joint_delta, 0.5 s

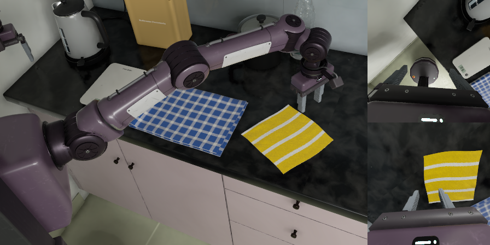R joints 0 115 -74 38 -50 72 33, 76 -841 88, 0 1 -100, -27 96 1, 51. L joints 142 -11 -129 64 -74 66 156, 511 -37 225, 0 0 -100, 0 -100 0, 110. Torso joints 604. Camera -653 -387 984, 67 -8 -74, -29 -94 -16

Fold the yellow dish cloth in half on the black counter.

R532445506489506436507472 L500501500501500499500500
